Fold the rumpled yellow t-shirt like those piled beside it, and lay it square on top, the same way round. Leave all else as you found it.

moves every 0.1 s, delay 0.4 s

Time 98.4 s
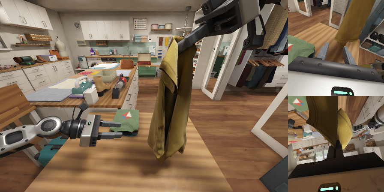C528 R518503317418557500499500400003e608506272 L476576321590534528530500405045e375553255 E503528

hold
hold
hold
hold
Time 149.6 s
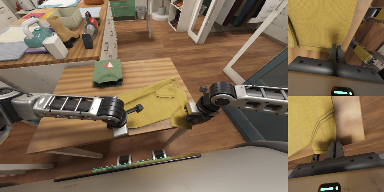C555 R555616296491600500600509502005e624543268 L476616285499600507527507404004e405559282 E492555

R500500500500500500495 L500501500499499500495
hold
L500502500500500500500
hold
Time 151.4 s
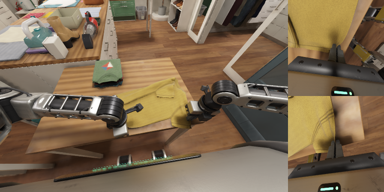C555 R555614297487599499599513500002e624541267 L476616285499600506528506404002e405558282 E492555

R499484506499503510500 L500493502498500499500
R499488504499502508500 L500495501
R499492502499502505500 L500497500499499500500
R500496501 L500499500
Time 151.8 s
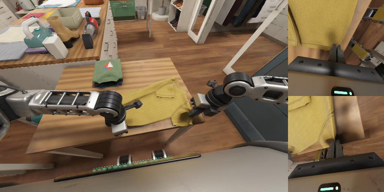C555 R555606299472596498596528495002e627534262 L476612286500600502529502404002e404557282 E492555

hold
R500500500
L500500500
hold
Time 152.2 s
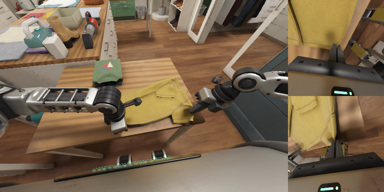C555 R554602301463593497593537491002e628529259 L476610286500600500530500405002e403556283 E492555

hold
R500499501498501502500 L500499501499500500500
R499497503497503503500 L500498502498500500500
R498495505495506503500 L499498503498500499500
R497494506493508504500 L499498503497499499500
R496492508492510506500 L499497504496499498500
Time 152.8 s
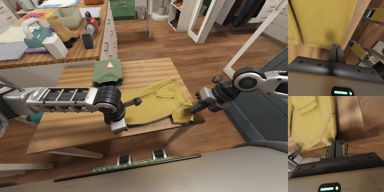C555 R554602301463593497592537491002e628529258 L476610286500600500530500405002e403556283 E492555

R496492509491511507500 L499496504496499498500
R496492510490511507500 L499496504496499499500
R496493510490511506500 L499496504495499499500
R496493511490511506500 L499497505495499498500
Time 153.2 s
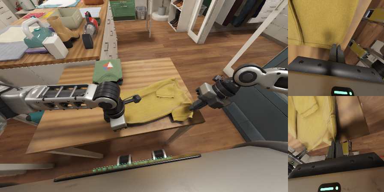C555 R553599303457590493589541479002e628529259 L475609288502600496530496405002e403555283 E492555

R495493511490511507500 L498498505496499498500
R495494511490512507500 L498498504496499499500
R495495511490512506500 L499498504496499499500
R495496511489511502500 L499499504495500498500
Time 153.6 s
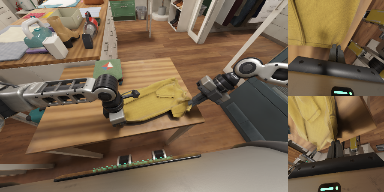C555 R551596307447584488579544458002e627531261 L475607290504599489531489406002e402554282 E492555

R495497511488510499500 L498499504494500498500
R496497512488510498500 L498499504494499498500
R496497512488510498500 L499499504495499498500
R495497512488510498500 L499500503495499498500
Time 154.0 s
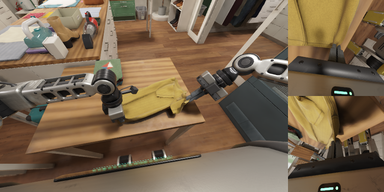C555 R549593312437577485566543438002e626534264 L474607292507598484532482407002e401553282 E492555

R495497512487510498500 L498500504495499498500
R495498512487510498500 L498499505495499498500
R495498513487510498500 L498499504494499498500
R496498513487510498500 L499500504494499499500
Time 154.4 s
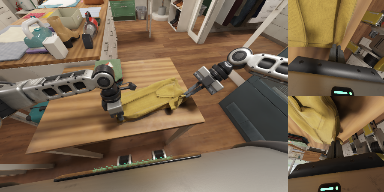C555 R547592317437575481557528423002e624539269 L474606293510596475532474409002e401553282 E492555

R496498513488510498500 L499500504495500499500
R495500512488510497500 L498499504495500498500
R495500512488510497500 L498499504495499498500
R495501512488510496500 L498500505495499498500
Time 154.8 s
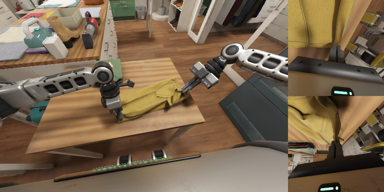C555 R545591323436573476545510411002e620543275 L473606295513594468533465412002e400554281 E492555

R495503513488510494500 L499501505495500498500
R495504513488509493500e488501517 L498501504495500498500
R496504513489509494500 L498501504495500499500
R496505513489510494500 L499501504495500499500
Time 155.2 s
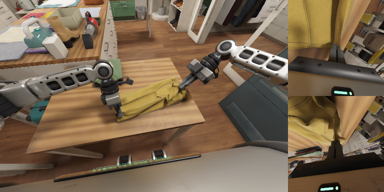C555 R543591328435571472531491405002e616546281 L472606297516591461533458415002e401554282 E492555

R495507512488510494500 L499501504496500498500
R495506512488509494500 L498502504496500498500
R496506512489509494500 L498502504495500498500
R496506511489509494500 L499502503495500498500
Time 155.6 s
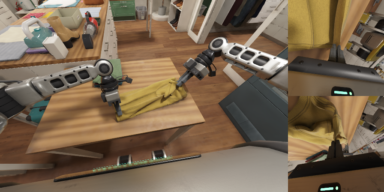C555 R541592333437571469518474405002e611548288 L471606299518588455532452418002e402555282 E492555

R496507510488510493500 L499502503496500498500
R496507510488510493500 L498503504496500499500
R496508509489510493500 L498503504495500499500
R497509508490509492500 L499503503496500498500
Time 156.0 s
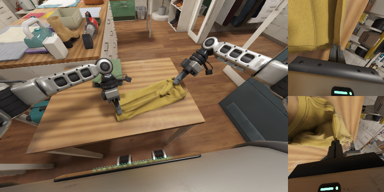C555 R539595339439571464499454411002e605549294 L471607301521583448530444422002e404556283 E492555

R498510508490509492500 L499503503496500498500
R497510508490510492500 L499504503496500499500
R497511507489510492500 L499505503496500499500
R497511507489509492500 L499504503496500499500
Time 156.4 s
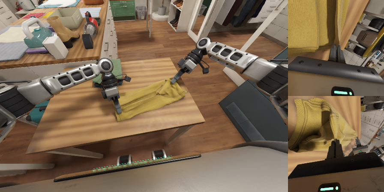C555 R537598342441571461483442420002e599550299 L470608302522580444529439426002e406557284 E492555

R497511507490509493500 L499504503496500498500
R497511506491509493500 L499504503497500498500
R498510504492508494500 L499504502497500499500
R499507503494506495500 L499503501
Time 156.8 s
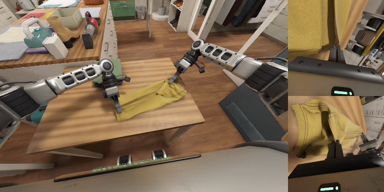C555 R536603346444571457463432436002e593551303 L469610303524575438527434430002e408558284 E492555

R499504502496504497500 L500502501498500500500
R499502501498502498500
hold
hold
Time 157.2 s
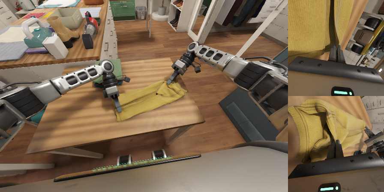C555 R535607348446571455449429451002e587553306 L469611305526571435526430433002e410560285 E492555

hold
R502500499
R503501497
R503501497
R503501498500500500514 L500500500500500499515
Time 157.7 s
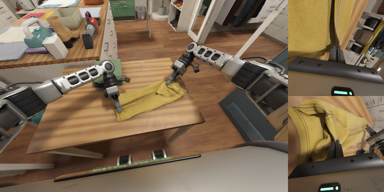C555 R535608349446571454446429454002e585553307 L469612305526571434526429434002e411560285 E492555

R502500499500500500504 L500500500500500499504
R501500499500500500493 L500500499500500500500
R500499499 L500499499
R500498500500500500507 L499499500500500500512
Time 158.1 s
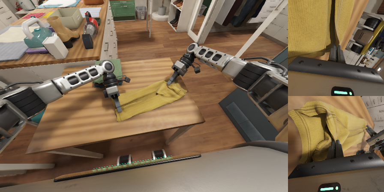C555 R536608348446571454446429454002e586553306 L469612305526571434526429434002e411560285 E492555

R500497501 L500498500
L500498500
R500499500
hold
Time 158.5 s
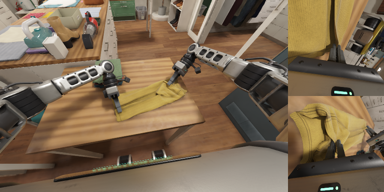C555 R536608347446571454446429454008e587553306 L469612305526571434525429434003e411560285 E492555

hold
hold
hold
R503498502 L499499504
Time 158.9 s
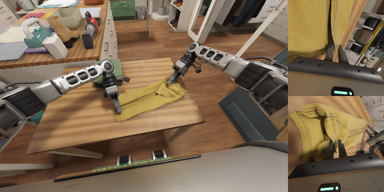C555 R536608348446571454446429454015e587553306 L469611305526571434525429434015e410560285 E492555

R506495505 L498497508
R509492508 L497494512e504491507
R511489509 L495491514502500501500e503489508
R511484509 L494485516506500503500
R510480509500499500503 L495480514509500504503
R509480507504497501500 L495479509510500504500
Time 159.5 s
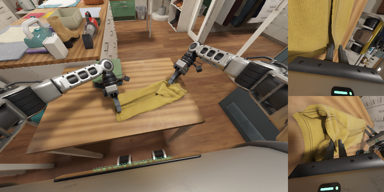C555 R537607349446571454446429454015e587552306 L468610306526571434525429434015e411559286 E492555

R509484504508494501504 L496481504510500503503
R509486503511492501500 L497482502510500503500
R508486503512490501503e513488495 L497483501510501503504
R509486502513490502500 L496484501509501504500
